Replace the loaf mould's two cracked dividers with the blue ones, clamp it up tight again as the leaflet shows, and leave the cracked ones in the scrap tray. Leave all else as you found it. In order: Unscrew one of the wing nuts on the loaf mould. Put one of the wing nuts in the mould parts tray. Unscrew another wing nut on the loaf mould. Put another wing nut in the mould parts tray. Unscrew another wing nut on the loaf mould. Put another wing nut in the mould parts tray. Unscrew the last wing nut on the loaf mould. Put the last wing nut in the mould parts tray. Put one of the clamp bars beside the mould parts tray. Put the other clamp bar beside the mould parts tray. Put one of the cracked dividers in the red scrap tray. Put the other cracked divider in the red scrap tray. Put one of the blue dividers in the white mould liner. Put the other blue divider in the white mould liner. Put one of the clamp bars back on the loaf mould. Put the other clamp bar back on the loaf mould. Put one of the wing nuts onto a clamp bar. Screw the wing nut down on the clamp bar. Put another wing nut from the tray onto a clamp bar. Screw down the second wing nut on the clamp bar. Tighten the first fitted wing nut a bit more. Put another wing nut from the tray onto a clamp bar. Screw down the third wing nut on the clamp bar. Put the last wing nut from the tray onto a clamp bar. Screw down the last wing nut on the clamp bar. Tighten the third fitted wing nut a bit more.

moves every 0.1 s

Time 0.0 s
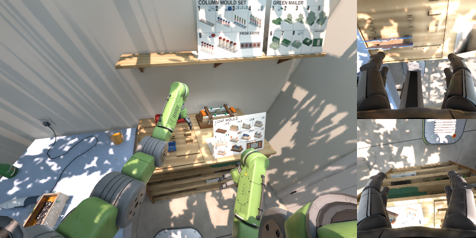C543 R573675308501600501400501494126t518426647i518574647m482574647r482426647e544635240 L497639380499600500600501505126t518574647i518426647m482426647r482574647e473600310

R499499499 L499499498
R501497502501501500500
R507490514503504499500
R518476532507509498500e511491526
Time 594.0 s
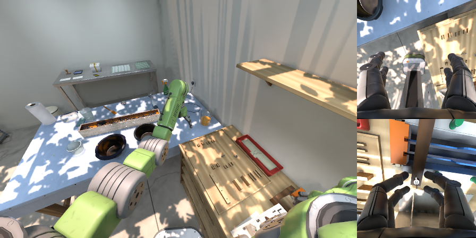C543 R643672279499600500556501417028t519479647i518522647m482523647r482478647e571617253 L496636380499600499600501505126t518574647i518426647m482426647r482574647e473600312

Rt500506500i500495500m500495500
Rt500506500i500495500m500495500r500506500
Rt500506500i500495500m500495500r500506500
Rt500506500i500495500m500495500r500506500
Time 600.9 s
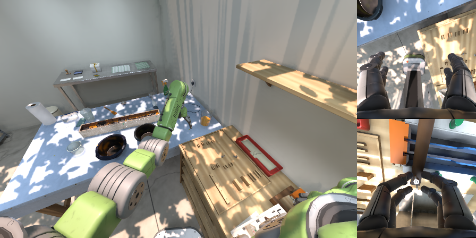C543 R643673279499600501556501417014t518486647i518517647m482516647r482483647e571617253 L496637380499600499600501505126t518574647i518426647m482426647r482574647e473600311

Rt500505500i500495500m500495500r500505500
Ri500495500m500495500r500505500
Ri500499500m500498500r500501500
Rt500505498i500494498m500494498r500505498
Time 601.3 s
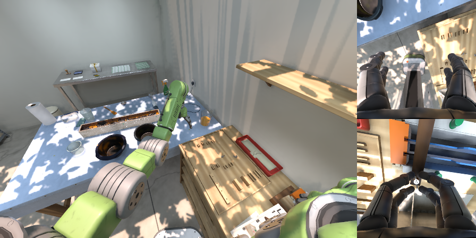C543 R643673279499600501556501417007t518490647i518512647m482512647r482488647e571617253 L496637380499600499600501505126t518574647i518426647m482426647r482574647e473600311

R499499499500508499500t500501499i500498500m500498500r500502500
R499499498500524500500i500498500
R499499498500540500500
R499499499500551500500
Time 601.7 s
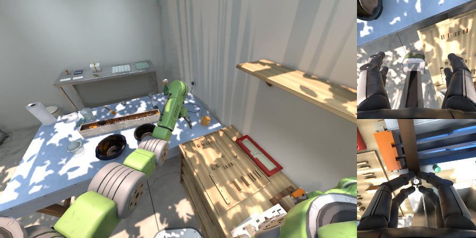C543 R643673279499600501519501402005t518489647i518510646m482511647r482490647e571619253 L496637380499600499600501505126t518574647i518426647m482426647r482574647e473600311

R499499499500556500500
R499499499500558500500m500498499
R499499499500558500500t501502499m500497499
R499499499500558500500t501503499
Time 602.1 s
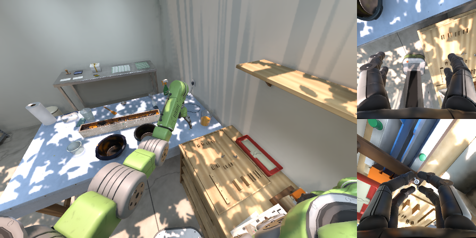C543 R644673279500600501440501420005t519489647i518510646m482511647r482490647e572623253 L496637380499600499600501505126t518574647i518426647m482426647r482574647e473601311

R499499499500557500500m500497499
R499499499500557500500t500503499m500496499
R499499499500558500500
R499499499500558500500
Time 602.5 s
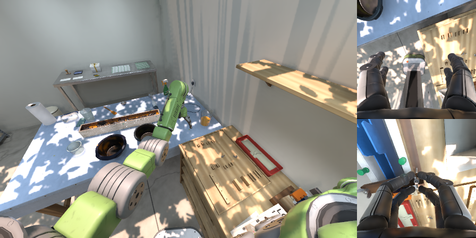C543 R644673279501600501400501491004t519490647i518510646m482511647r482490647e572627253 L496637380499600499600501505126t518574647i518426647m482426647r482574647e473600311

R499499499500558500500m500496498
R499499499500557500500t499502499
R499499499500555500500
R499499499500550500500
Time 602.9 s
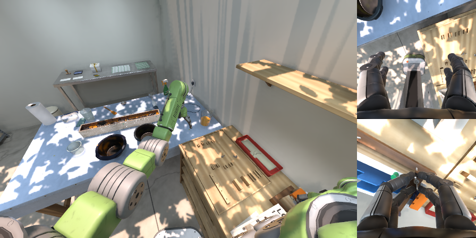C543 R644673278501600500425501566004t518490646i518510646m482510647r482490647e573631253 L496637380499600499600501505126t518574647i518426647m482426647r482574647e473601311

R499499499500538500500
R499499498500520500500
hold
hold
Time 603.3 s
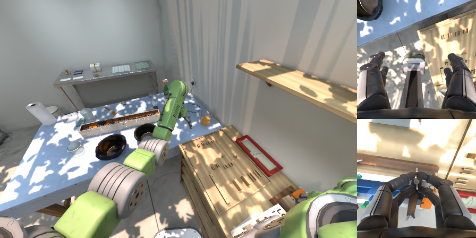C543 R643673278501600499444501583004t518491646i518510646m482510646r482490647e574633254 L496637380499600499600501505126t518574647i518426647m482426647r482574647e473600311

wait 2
R499498499
R499498498
Rt500502500
hold
Rt500501500m500497499
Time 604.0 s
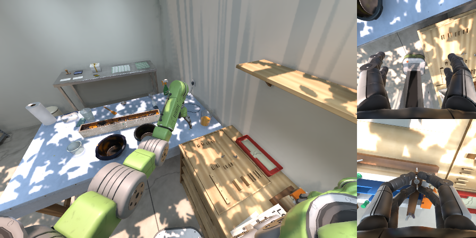C543 R643673278501600499444501583003t518491646i518510646m482510646r482490647e574632253 L496637380499600499600501505126t518574647i518426647m482426647r482574647e473601311

hold
Rt500495500i500505500m500502499r500496500
Rt500488500i500510500m500509499r500490500
Rt500483500i500514500m500516499r500486500
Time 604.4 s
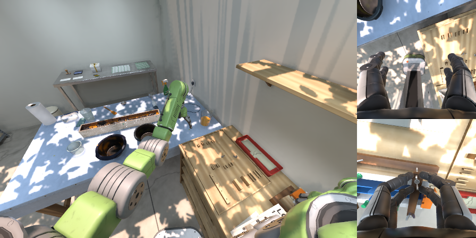C543 R644672278501600499444501583016t518484647i518516646m482514646r482484647e574632254 L496637380499600499600501505126t518574647i518426647m482426647r482574647e473601311

Rt500488500m500514500
Rt500495500m500508501
hold
R499499500500492500500
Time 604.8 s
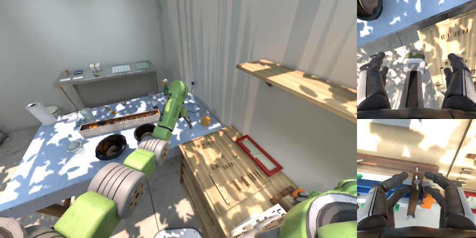C543 R644673278501600499443501582033t518475647i518524646m482525646r482476647e574632254 L496637380499600499600501505126t518574647i518426647m482426647r482574647e473600311

R499499499500475500500
R499499499500459500500
R499499499500449500500
R499499499500445500500
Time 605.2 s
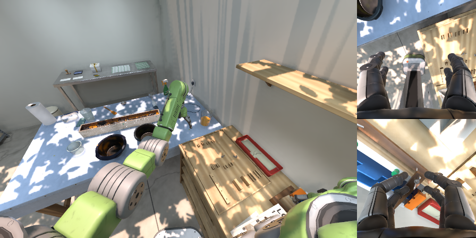C543 R644673278501600500406501534033t518475647i518524646m482525646r482475647e573630253 L496637380499600499600501505126t518574647i518426647m482426647r482574647e473600311

R499499499500443500500
R499499499500443500500
R499499499500442500500
R499499499500442500500
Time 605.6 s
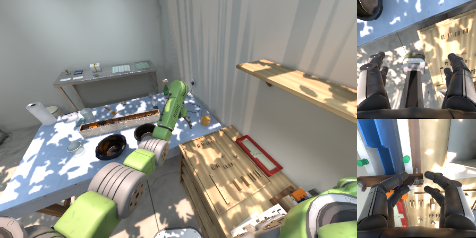C543 R644673279500600500411501454033t518476647i518525646m482525646r482475647e572626253 L496637380499600499600501505126t518574647i518426647m482426647r482574647e473600311

R499499499501443500500
R499499498501443500500
R499499498500442500500
R499498499500442500500
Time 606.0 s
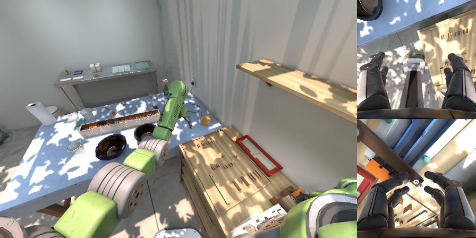C543 R644673279499600501475500403033t518475647i518525646m482525646r482475647e572623253 L496637380499600499600501505126t518574647i518426647m482426647r482574647e473600312

R498499499500443500500
R499499499501445499500
R499499499501450500500e499489500
R499498499500462500500
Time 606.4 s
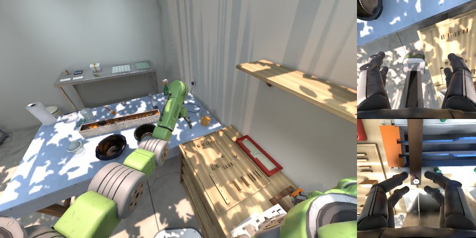C543 R643673279499600501548501412033t518475647i518525646m482525646r482475647e571620253 L496638380499600499600501506126t518574647i518426647m482426647r482574647e473601311

R499498499500481500500
hold
hold
Rt500502500i500498500m500498500r500502500
Rt500505500i500495500m500495500r500505500
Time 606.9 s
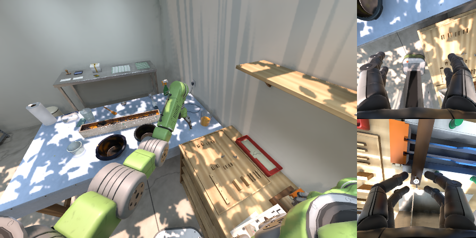C543 R643673279499600500556501417031t518477647i518524646m482524646r482476647e571618253 L496638380499600499600501505126t518574647i518426647m482426647r482574647e473601311

Rt500505500
Rt500505500i500495500m500495500r500505500
Rt500505500i500495500m500495500r500505500
Rt500505500i500495500m500495500r500505500
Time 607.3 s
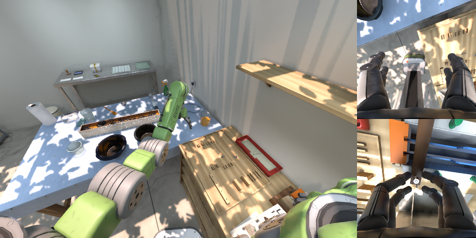C543 R643673279499600500556501417019t518483647i518518646m482518647r482482647e571618253 L496638380499600499600501505126t518574647i518426647m482426647r482574647e473601311

Rt500505500i500495500m500495500r500505500
Rt500505500i500495500m500495500r500505500
Rt500505500i500495500m500495500r500505500
Ri500496500m500495500r500505500
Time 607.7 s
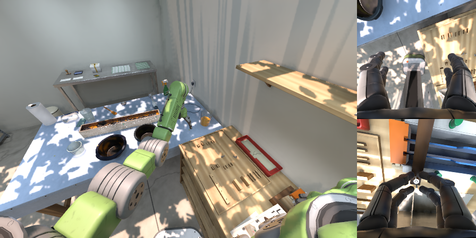C543 R643673279499600500556501417007t518489647i518512647m482512647r482488647e571618253 L496638380499600499600501505126t518574647i518426647m482426647r482574647e473601311

Rt500504498i500495498m500495498r500505498
Rt500507497i500490496m500490496r500510496
R499499499500501499500t501500500i500499500m500499500r500501500
R499499498500516499500t500501500i500500501m500499500r500501500
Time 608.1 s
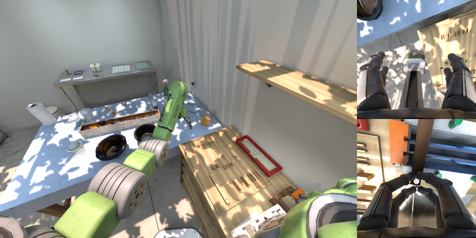C543 R643673279499600500554501416002t519490646i518508645m482509646r482492646e571618252 L496638380499600499600501505126t518574647i518426647m482426647r482574647e473601311

R499499498500533500500t500504498i500496499m500494498r500505498
R499499499500547500500t500509496i500490495m500489495r500511495
R499499499500554500500t500508496i500492496m500491496r500508496
R500499499500557500500t500507497i500494497r500507497
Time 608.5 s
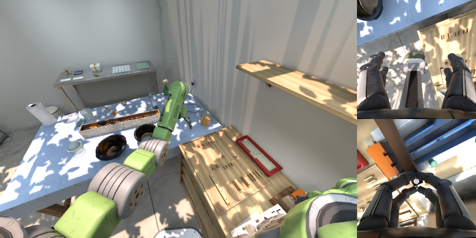C543 R643673279499600501488501401000t519491646i518506645m482508646r482494645e571621253 L496638380499600499600501505126t518574647i518426647m482426647r482574647e473601311

R500499498500557500500i500495498r500506498
R499498498500558500500i500494497m500491496r500506497
R499499498500558500500r500507497
R500499498500558500500
